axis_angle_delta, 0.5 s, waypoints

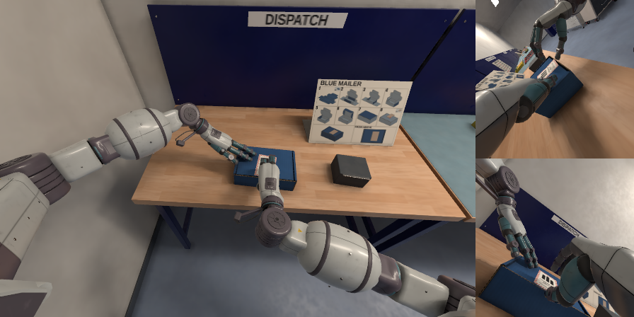R 545 -77 109, 71 -6 -70, 70 -6 71, 37, tips 21 30 153, 30 87 155, 5 87 154. L 673 93 53, 20 -9 -97, 18 98 -5, 36, tips 73 -128 92, 38 -178 119, 6 -190 125. Base. Camera 105 4 695, 65 3 -76, 5 -100 0

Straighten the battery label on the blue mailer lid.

right position: 1.2 0.1 0.1; gripper: 3.8; thumb: 0.0 0.0 0.0
left position: 0.0 0.0 -0.1; rotation: 0.95 -0.31 -0.10 0.4; gripper: 3.5; thumb: -0.1 0.0 0.0; index: 0.0 0.2 0.1; middle: 0.0 0.1 0.1
base: 0.0 0.0 0.0
